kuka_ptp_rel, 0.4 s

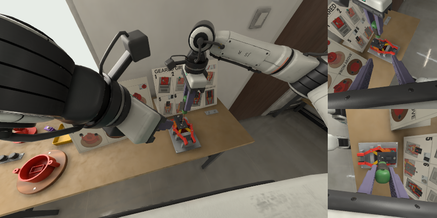R joints 88 39 -78 102 -89 101 157, 456 -169 221, 0 0 -100, 100 -8 0, 33. L joints 97 26 -71 136 -102 83 -117, 330 -36 316, 37 -46 -81, -77 -64 0, 52. Torso joints 402. Base. Head -10 49. Camera 146 -13 568, 65 -12 -75, -17 -98 0

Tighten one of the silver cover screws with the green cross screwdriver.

R: PTP_REL {A1 1.52, A2 0.13, A3 -0.69, A4 0.14, A5 1.16, A6 -0.08, A7 -11.42}
R: GRIP(0.1)
L: PTP_REL {A1 0.01, A2 0.05, A3 0.01, A4 0.22, A5 -0.05, A6 0.03, A7 0.17}
